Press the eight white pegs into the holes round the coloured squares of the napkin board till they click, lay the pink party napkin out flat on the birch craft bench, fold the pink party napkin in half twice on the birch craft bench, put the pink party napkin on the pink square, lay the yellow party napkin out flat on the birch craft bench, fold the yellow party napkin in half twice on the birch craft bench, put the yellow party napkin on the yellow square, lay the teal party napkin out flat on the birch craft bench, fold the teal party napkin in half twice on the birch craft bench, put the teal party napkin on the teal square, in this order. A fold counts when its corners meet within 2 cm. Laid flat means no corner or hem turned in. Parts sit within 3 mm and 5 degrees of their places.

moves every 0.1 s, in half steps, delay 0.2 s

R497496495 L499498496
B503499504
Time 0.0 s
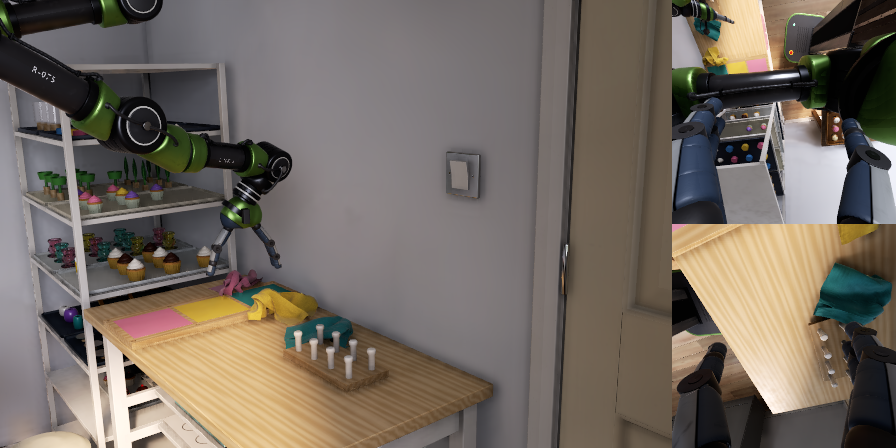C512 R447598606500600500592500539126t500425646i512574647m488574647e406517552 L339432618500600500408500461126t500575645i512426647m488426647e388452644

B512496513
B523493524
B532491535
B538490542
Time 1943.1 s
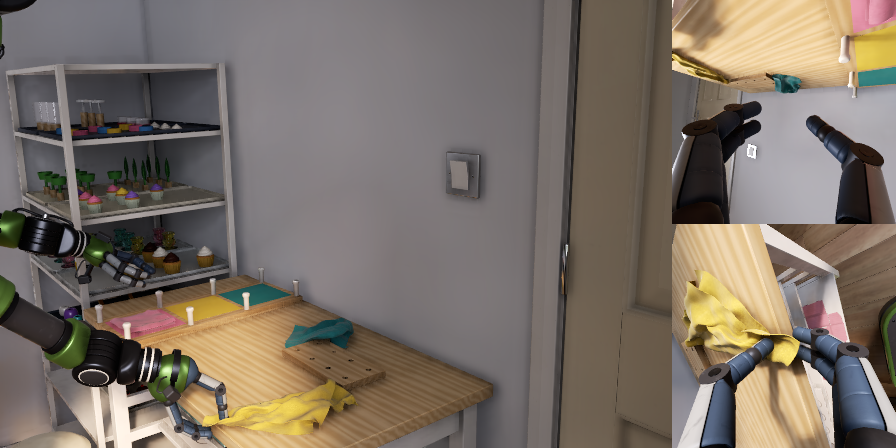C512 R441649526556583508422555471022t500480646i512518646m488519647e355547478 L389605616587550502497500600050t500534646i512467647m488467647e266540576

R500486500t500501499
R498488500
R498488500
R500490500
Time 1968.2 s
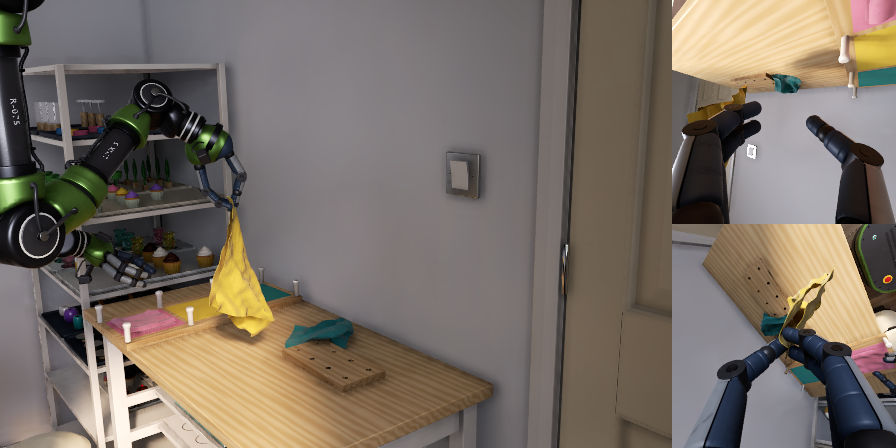C512 R447556574530594515406531491000t500496646i512507648m488511646e378553499 L389605616587550502497500600050t500534646i512467647m488467647e266540576

R496490511
R496492511
R494494511
R494494511
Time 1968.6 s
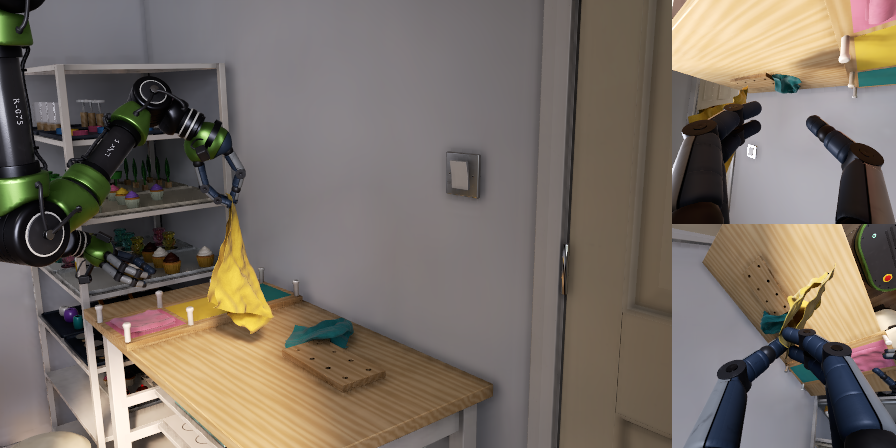C512 R447554576530594515406532491000t500496646i512507648m488511646e379553501 L389605616587550502497500600050t500534646i512467647m488467647e266540576

R494492511
R494492511
R494492511
R494492511
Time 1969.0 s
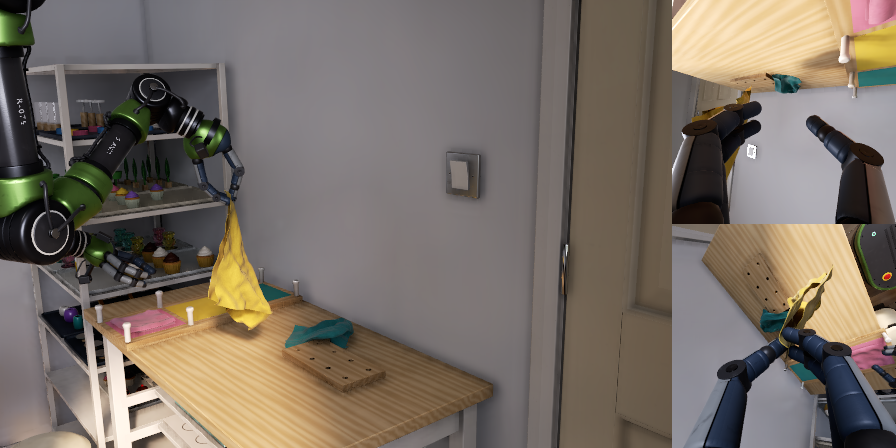C512 R446553578530594515406531491000t500496646i512507648m488511646e380553503 L389605616587550502497500600050t500534646i512467647m488467647e266540576

R496492511
R496492511
R495492513
R493494513
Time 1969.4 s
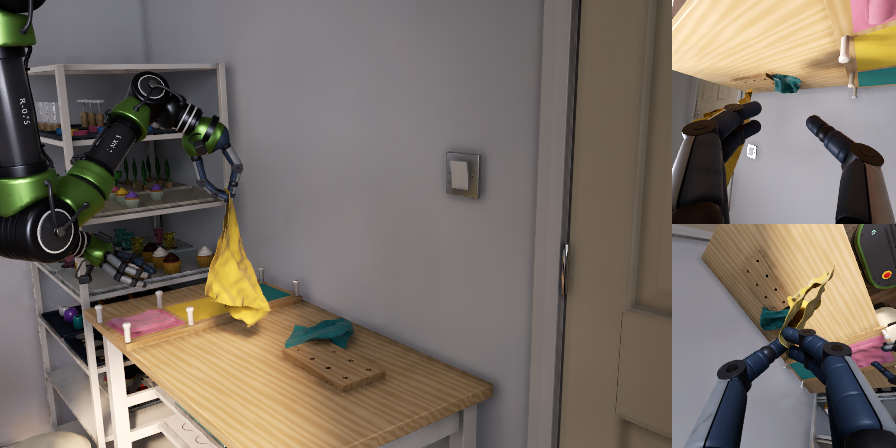C512 R445552580530594515406531491000t500496646i512507648m488511646e381553505 L389605616587550502497500600050t500534646i512467647m488467647e266540576

R494494511
R494494509
R494492509
R494492511
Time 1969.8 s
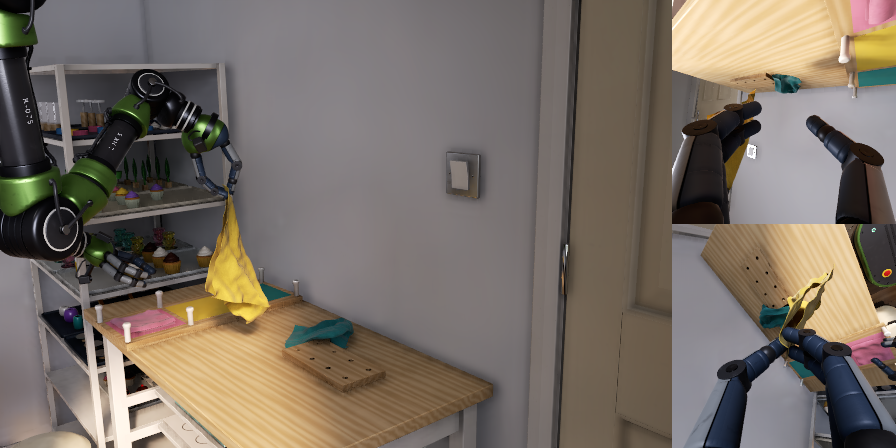C512 R444551582530594515406531491000t500496646i512507648m488511646e382553507 L389605616587550502497500600050t500534646i512467647m488467647e266540576

R494492511
R494492511
R494492511
R494492511
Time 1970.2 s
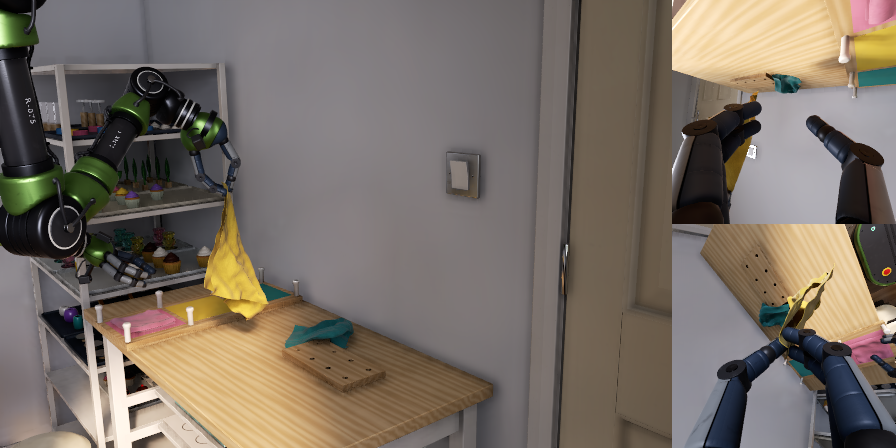C512 R443550584530594515406531491000t500496646i512507648m488511646e383553509 L389605616587550502497500600050t500534646i512467647m488467647e266540576

R494492511
R494492509
R494492509
R494494509
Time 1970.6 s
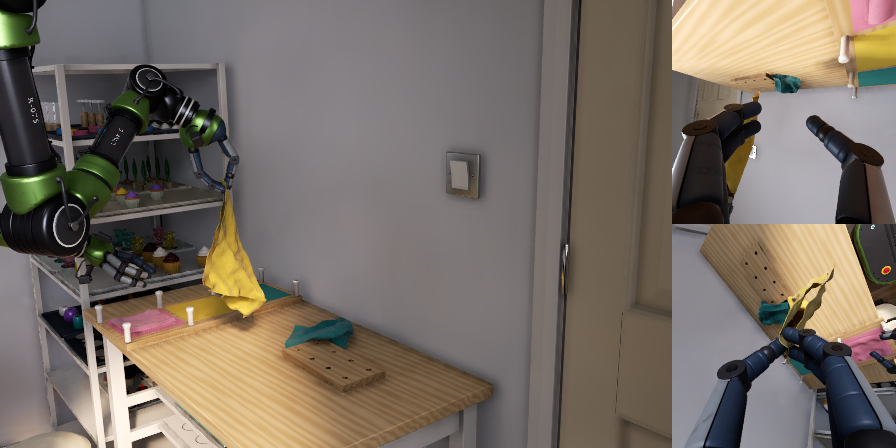C512 R442549586530594515406531491000t500496646i512507648m488511646e383553511 L389605616587550502497500600050t500534646i512467647m488467647e266540576

R494494511
R496494507
hold
hold
